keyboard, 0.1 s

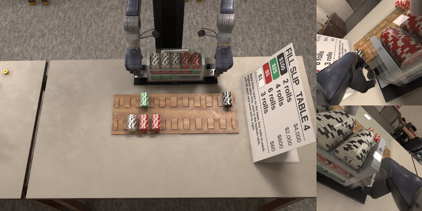R -131 1264 786, 0 100 0, 0 0 -100, 18, tips 16 24 124, 15 70 125, 7 45 70, -10 41 63, -21 41 56. L 237 1243 769, 0 100 0, 1 0 100, 13, tips 15 -27 124, 15 -66 125, 6 -45 63, -11 -43 56, -22 -41 51. Base. Camera 1303, -3 90 43, 100 3 0

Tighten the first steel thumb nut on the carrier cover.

R> thumb -7 2 0 index 7 -2 0 L> x13
